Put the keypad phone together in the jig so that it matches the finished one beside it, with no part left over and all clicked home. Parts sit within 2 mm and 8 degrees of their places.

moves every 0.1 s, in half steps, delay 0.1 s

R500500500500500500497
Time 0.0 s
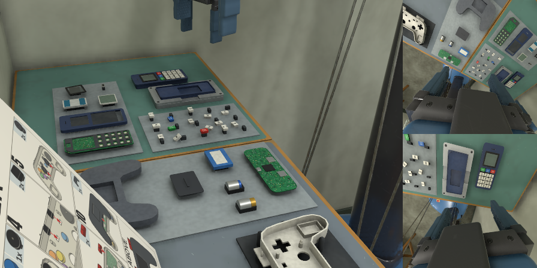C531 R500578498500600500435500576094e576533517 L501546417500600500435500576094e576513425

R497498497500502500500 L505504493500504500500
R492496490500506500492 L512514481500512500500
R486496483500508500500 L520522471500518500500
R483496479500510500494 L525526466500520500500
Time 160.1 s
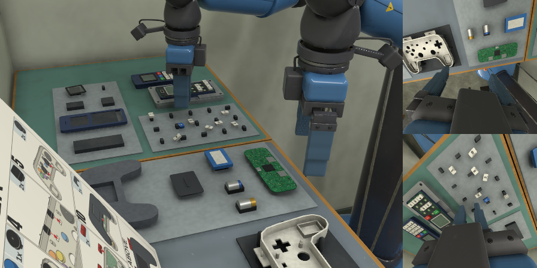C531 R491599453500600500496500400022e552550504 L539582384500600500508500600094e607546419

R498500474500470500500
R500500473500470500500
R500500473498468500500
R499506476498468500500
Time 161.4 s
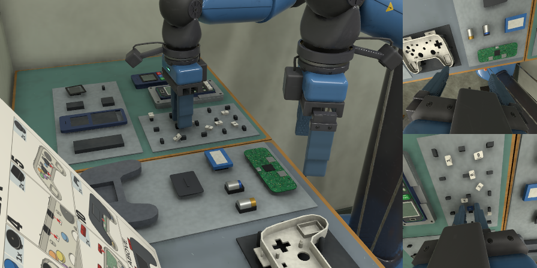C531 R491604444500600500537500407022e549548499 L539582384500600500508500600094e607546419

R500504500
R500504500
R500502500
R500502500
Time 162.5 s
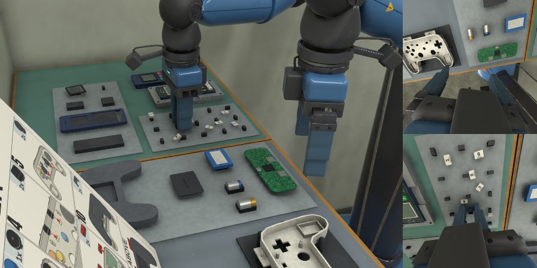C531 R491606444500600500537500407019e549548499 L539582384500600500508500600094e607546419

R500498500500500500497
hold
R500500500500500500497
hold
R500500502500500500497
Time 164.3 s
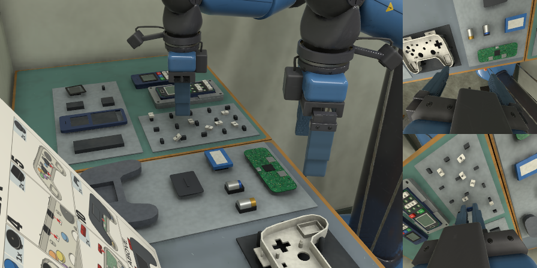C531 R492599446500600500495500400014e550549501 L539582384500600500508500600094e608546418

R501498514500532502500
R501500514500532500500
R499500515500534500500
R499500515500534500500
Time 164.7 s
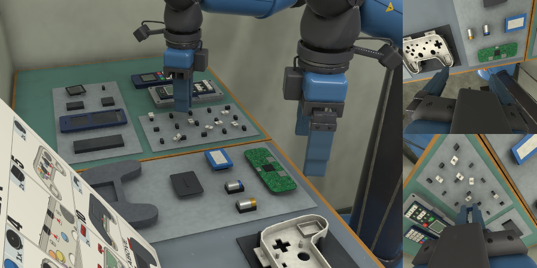C531 R492599449500600500469500405014e551549502 L539582384500600500508500600094e608546418

R501500514500534500500
R501500514502534500500
R499498515502532500500
R499498513500532500500
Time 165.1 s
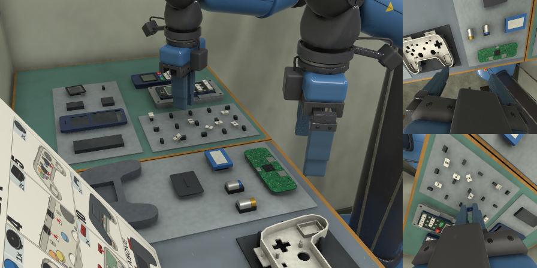C531 R491599452500600500445500416014e552550504 L539582384500600500508500600094e608546418

R501500512500534500500
R501500514500534500500
R501500514500534500500
R501500514500534500500
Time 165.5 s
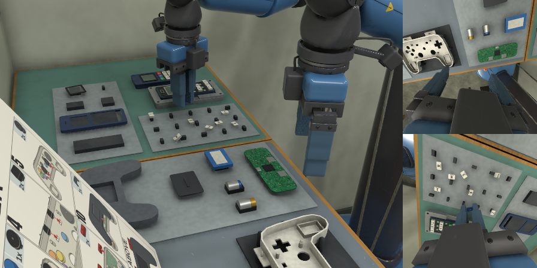C531 R491599455500600500425500433014e553550505 L539582384500600500508500600094e608546418

R501500514500532500500
R501500514500532500500
R501500514500534500500
R501500514500534500500
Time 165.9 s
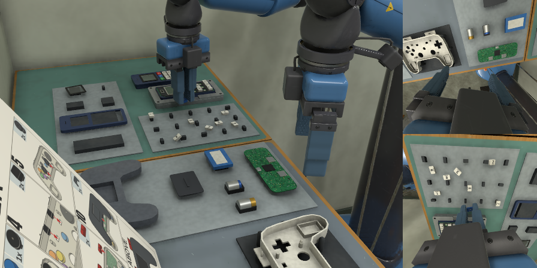C531 R491599458500600500411500455014e555550507 L539582384500600500508500600094e608546418

R501500514500534500500
R501500514500534500500
R499498513500532500500
R499498513500532500500
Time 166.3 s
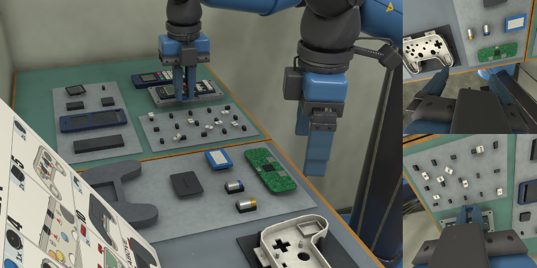C531 R492599462500600500402500480014e556550508 L539582384500600500508500600094e608546418

R501500514500534500500
R501500514500534500500
R501500514500534500500
R501500514502534500500
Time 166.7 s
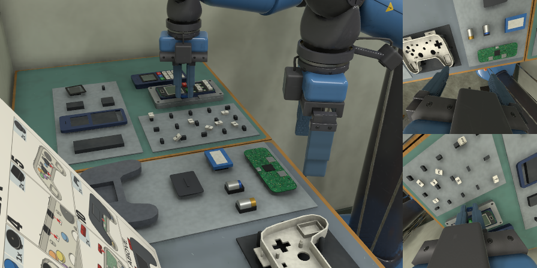C531 R491599465500600500400500506014e557551510 L539582384500600500508500600094e608546418

R501500514502534500500
R499498515500532500500
R499498515500532500500
R501500512500534500500
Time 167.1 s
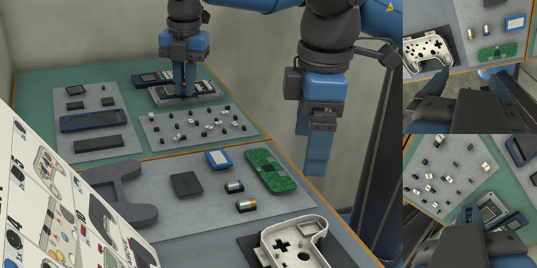C531 R491599468500600500405500532014e558551510 L539582384500600500508500600094e608546418

R501500512500534500500
R501500514500534500500
R501500514500534500500
R499500515500532500500
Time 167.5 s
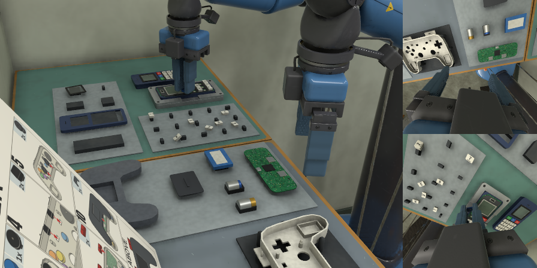C531 R492599471500600500417500556014e560551511 L539582384500600500508500600094e608546418

R499500515500532500500
R501500514500534502500
R501498514500534502500
R501498514500534500500
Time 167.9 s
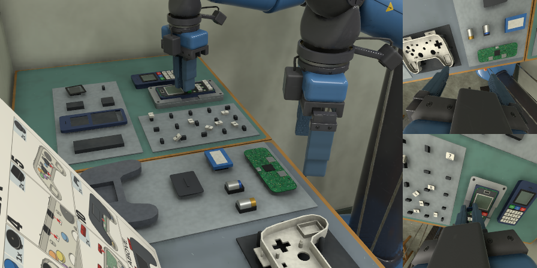C531 R492599474500600500434500575014e561551513 L539582384500600500508500600094e608546418

R501500514500534500500
R499500515500534500500
R499500513500532500500
R501500512500530500500
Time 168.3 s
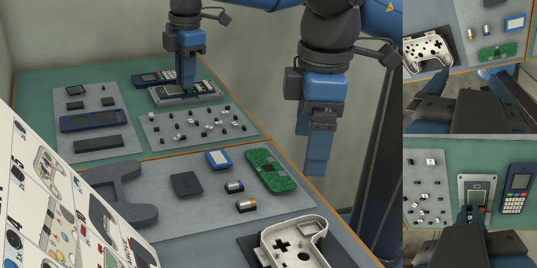C531 R491599477500600500456500590014e562551513 L539582384500600500508500600094e608546418

R501506516500522500500
R501510516500510500500
R500508510
hold
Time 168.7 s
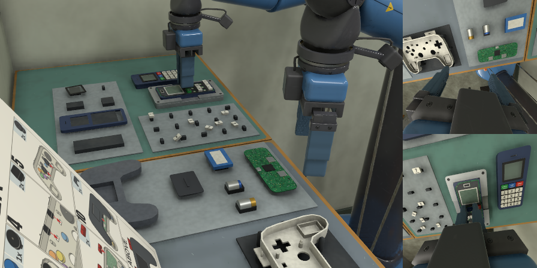C531 R492600480500600500469500595014e564551514 L539582384500600500508500600094e608546418

hold
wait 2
R502500500
R502502500
hold
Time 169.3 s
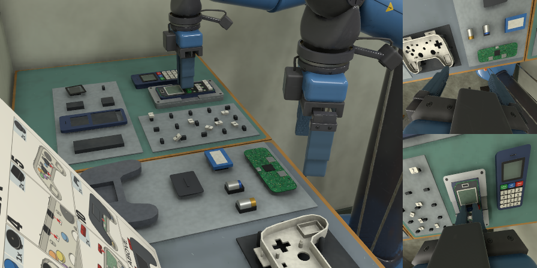C531 R492601481500600500468500595014e564551514 L539582384500600500508500600094e608546418

R500502502
hold
R500502500
hold
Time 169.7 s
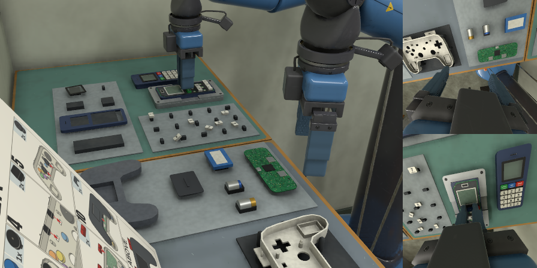C531 R492601481500600500468500595014e564551514 L539582384500600500508500600094e608546418

R500502500
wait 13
R502500500
hold
hold
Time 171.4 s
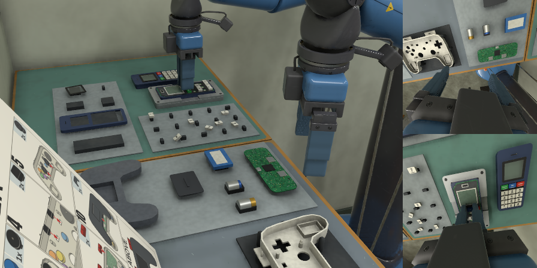C531 R492601481500600500468500595014e564551514 L539582384500600500508500600094e607546419

hold
R500500500500500500508
hold
hold
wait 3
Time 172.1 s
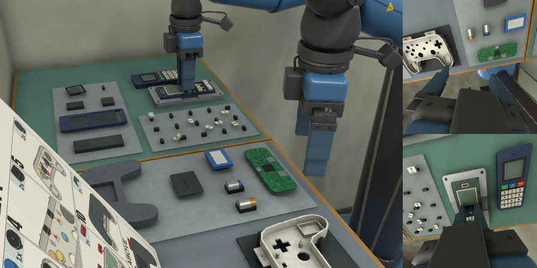C531 R492601481500600500468500595022e564551514 L539582384500600500508500600094e608546418

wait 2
R502496498
R501492496
R504492489
R504496483
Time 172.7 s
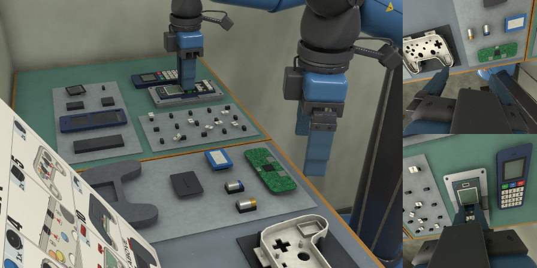C531 R492600480500600500469500595022e564551514 L539582384500600500508500600094e608546418

R505500485
R504502491
R503502495
hold
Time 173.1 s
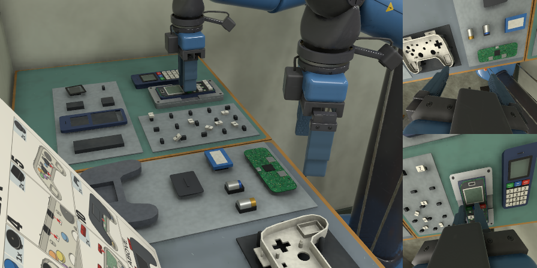C531 R493600477500600500469500595022e564551514 L539582384500600500508500600094e608546418

R500500500
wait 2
R500500500
R500502500
R500504500
hold
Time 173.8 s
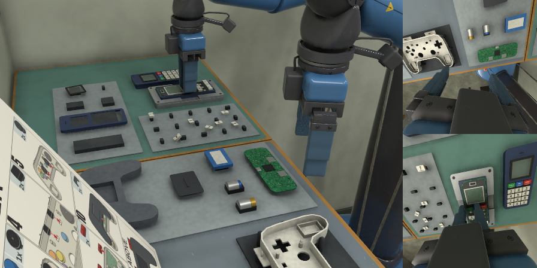C531 R493601477500600500468500595022e564551514 L539582384500600500508500600094e608546418

R500502500
R500502500
R500502500
R502504502
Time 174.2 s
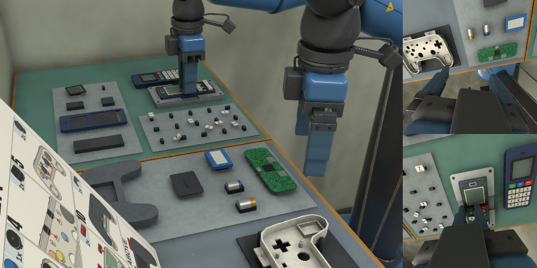C531 R493602477500600500468500595022e564551514 L539582384500600500508500600094e607546419

hold
R502506500
R500508500
hold
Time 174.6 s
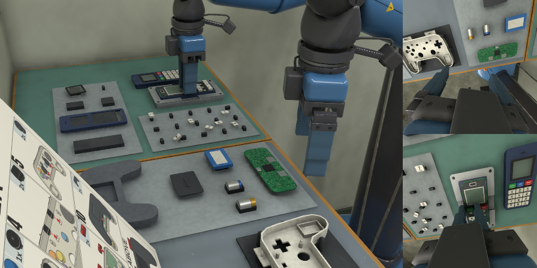C531 R493602477499600500468500595022e564551514 L540582384500600500508500600094e607546419

R500510500
R502512500
R498500500500500500500
R500500500500500498500
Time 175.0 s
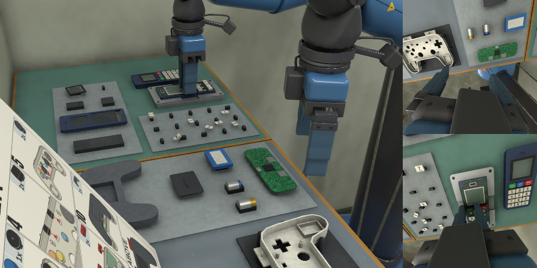C531 R493602477499600501468499595022e564551514 L540582384500600500508500600094e608546419

R500502500
hold
hold
hold
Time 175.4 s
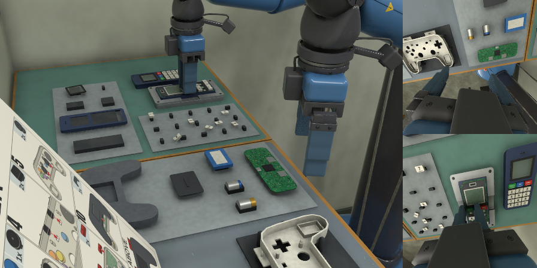C531 R493601477500600500469499595022e563551514 L539582384500600500508500600094e607546418

R502492498500504500500
R503484493500508498497
R501486487500518500500
R502494483500528500495
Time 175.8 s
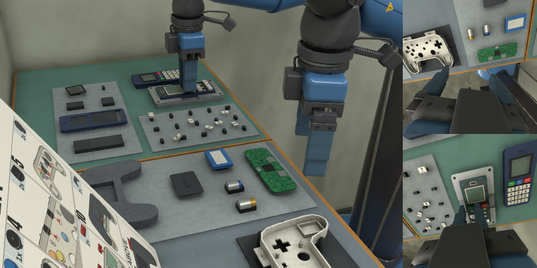C531 R493599475500600501476499597021e563551513 L539582384500600500508500600094e607546418

R502498481498532500506
R500498480498532500500
R500498480500532500500
R502500479500532500500
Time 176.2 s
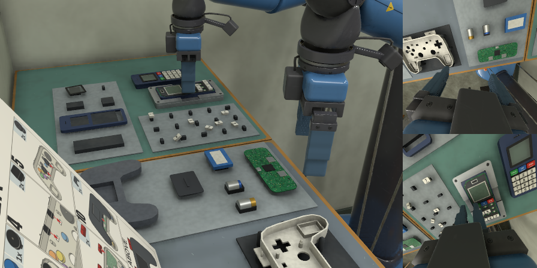C531 R493599471500600500501500600017e561551512 L539582384500600500508500600094e608546418

R502500479500532500500
R502500481500532500503
R502500481500532500500
R500500480500532500496
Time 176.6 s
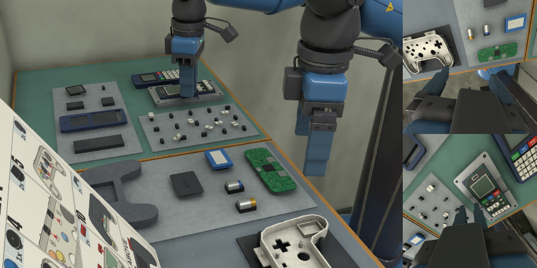C531 R494599466500600500526500597020e559551511 L539582384500600500508500600094e607546418

R500500480500532500500
R502500481498532500500
R502500479498532500506
R502498479500532500500
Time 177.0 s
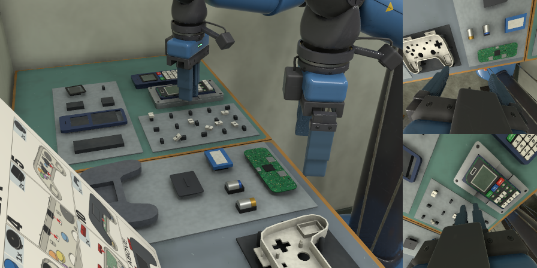C531 R494599462500600500549500587016e558551509 L539582384500600500508500600094e607546418

R502498479500532500500
R502500481500532500500
R502500481500532500500
R502498479500532500500
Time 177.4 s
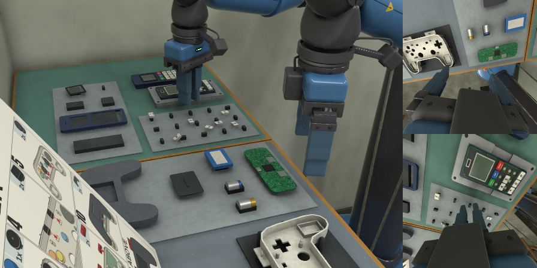C531 R494599457500600500569500572016e556550507 L539582384500600500508500600094e607546419

R500498480498532500500
R500500482498532500500
R502502481500532498500
R502504481500532500500
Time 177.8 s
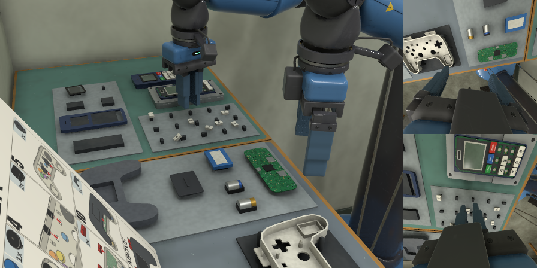C531 R495599453500600500585500552016e554550505 L539582384500600500508500600094e607546419

R501508485500532500500
R500516492500530500500
R499520496500522500500
R500520500500512500500
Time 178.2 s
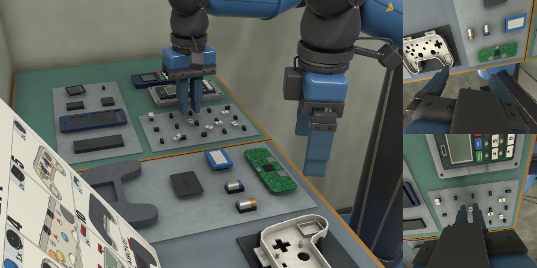C531 R495603450500600500595500533016e553550504 L539582384500600500508500600094e608546418

R500512502
hold
hold
hold
R500502498
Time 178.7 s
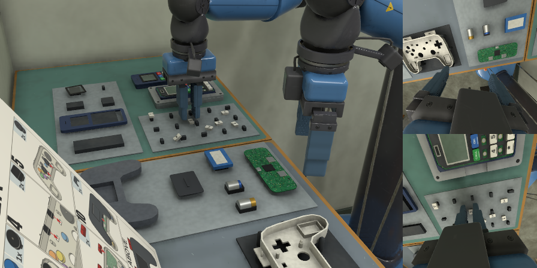C531 R495604451500600500595500531016e554550504 L539582384500600500508500600094e607546419

R500504498
R502504500
R502504500
R500504500
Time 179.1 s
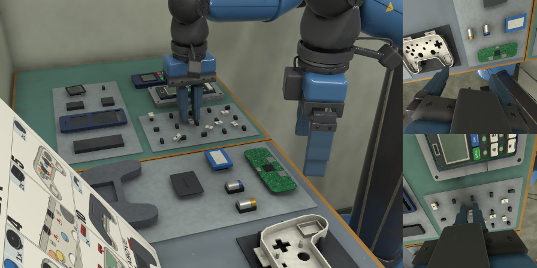C531 R495605450500600500595500531016e554550504 L539582384500600500508500600094e608546418

R500502500
hold
R500500500500500500496
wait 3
R500500500500500500506
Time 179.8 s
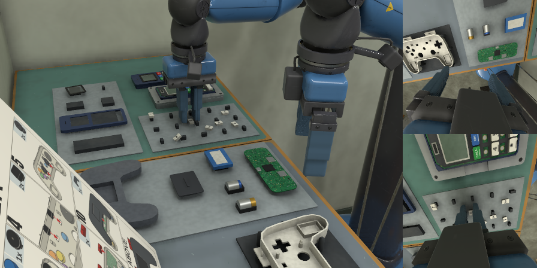C531 R495606450500600500595500531012e554550504 L539582384500600500508500600094e608546418

R500500500500500500506
R500500502500500500506
R500500502500500500506
hold
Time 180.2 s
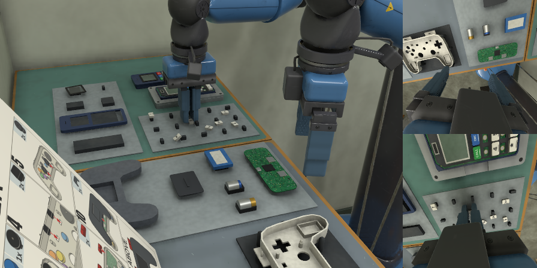C531 R495606450500600500595500531009e554550504 L539582384500600500508500600094e608546418

hold
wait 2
R502484500
R503470503
R501472522
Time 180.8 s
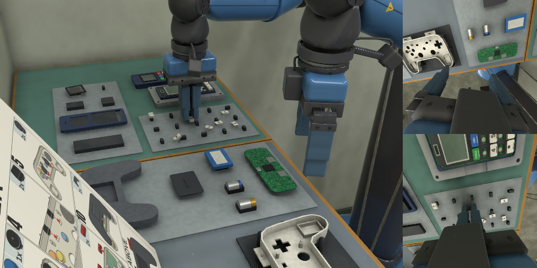C531 R495603451500600500595500531009e554550504 L539582384500600500508500600094e607546419

R502478545
R503488559
R504496565
R504500567
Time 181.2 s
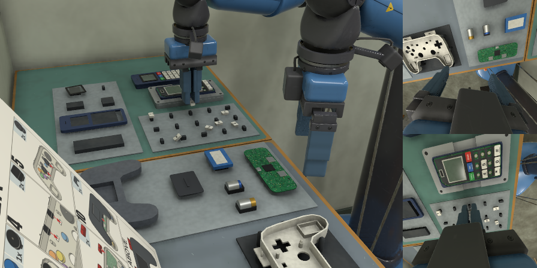C531 R495600463500600500595500531009e559551510 L539582384500600500508500600094e607546418

R502500567
R502500567
R504500567
R504500567
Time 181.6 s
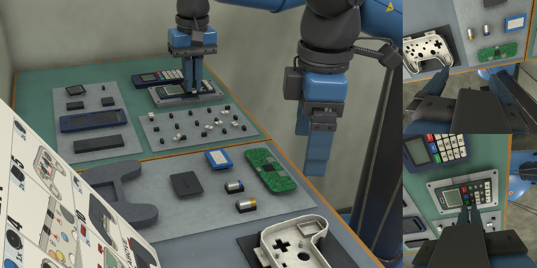C531 R496600478500600500595500531009e566551515 L539582384500600500508500600094e608546418

R504500563
R504506546
R502512528
R501508512
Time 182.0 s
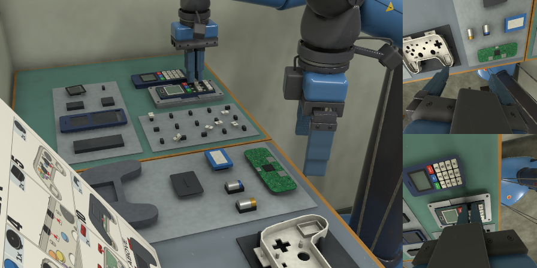C531 R497601488500600500595500531009e571551517 L539582384500600500508500600094e608546418

hold
R500502500
hold
hold
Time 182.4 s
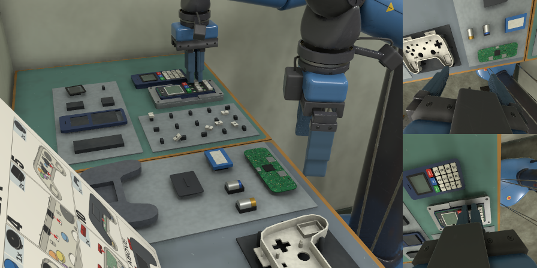C531 R497601489500600500595500531009e571551517 L539582384500600500508500600094e608546418

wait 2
R498504500
hold
R500500500
hold
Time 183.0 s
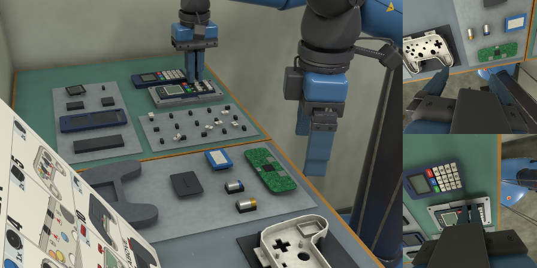C531 R497601489500600500595500531009e571551517 L540582384500600500508500600094e608546418

hold
hold
hold
hold
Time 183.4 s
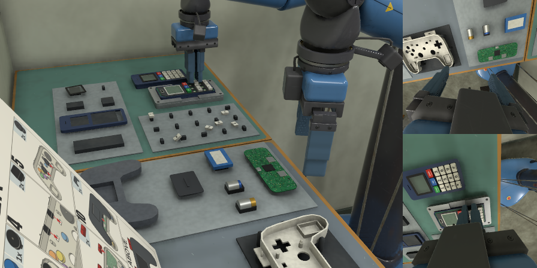C531 R497601489500600500595500531009e571551517 L539582384500600500508500600094e607546418

hold
R498500500
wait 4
R500500502
hold
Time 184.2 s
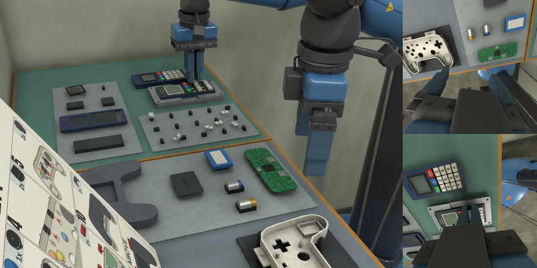C531 R496601489500600500595500531009e571551517 L539582384500600500508500600094e608546418

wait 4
R500500500
hold
hold
hold
R500502500
hold
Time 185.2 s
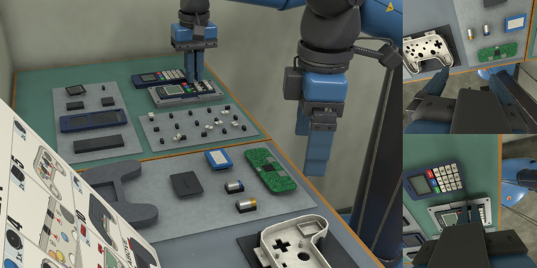C531 R496602489500600500595500531009e571551517 L539582384500600500508500600094e607546419

hold
R500500500
R500502500
hold
R498502500
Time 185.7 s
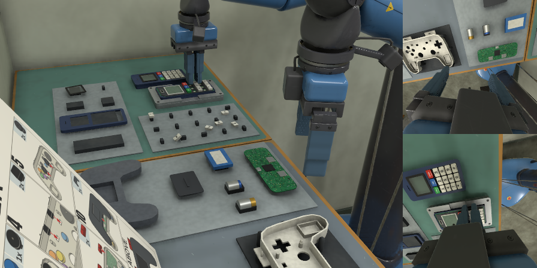C531 R496602489500600500595500531009e571551517 L539582384500600500508500600094e607546419

hold
R500500500
hold
R500500500
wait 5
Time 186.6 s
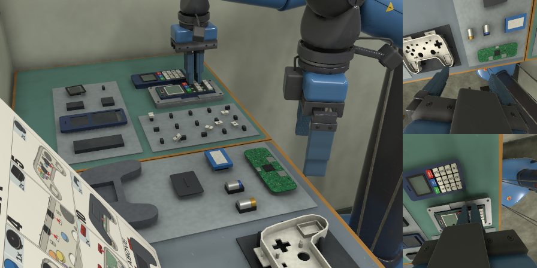C531 R496602489500600500595500531009e571551517 L539582384500600500508500600094e607546419

R500502500
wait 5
R500504500
hold
hold
hold
R500506500
hold
R500508500
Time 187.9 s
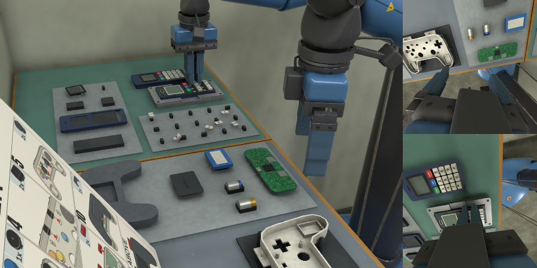C531 R496602489500600500595500531009e571551517 L540582384500600500508500600094e607546419

hold
R500510500
hold
R500510500
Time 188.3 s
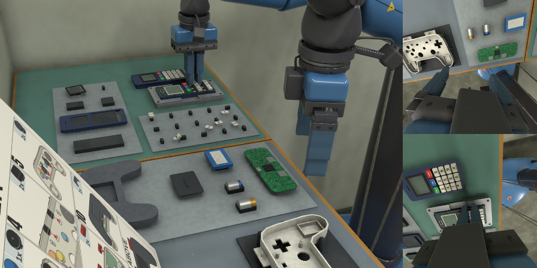C531 R496602489500600500595500531009e571551517 L540582384500600500508500600094e608546419

R500512500
hold
R500500500
hold
hold
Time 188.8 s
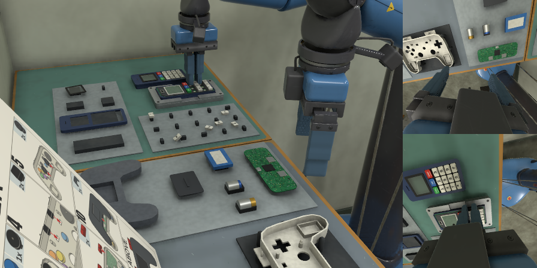C531 R496603489500600500595500531009e571551517 L539582384500600500508500600094e608546418

hold
hold
hold
R500500500500500500515
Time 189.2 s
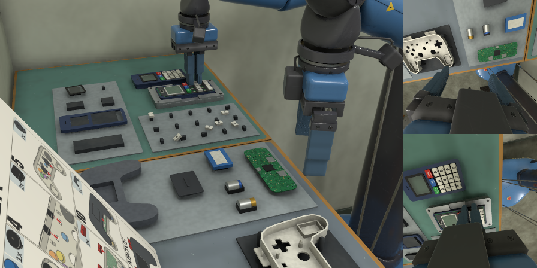C531 R496603489500600500595500531009e571551517 L539582384500600500508500600094e607546418

R500498500500500500505
hold
hold
R500500500
hold
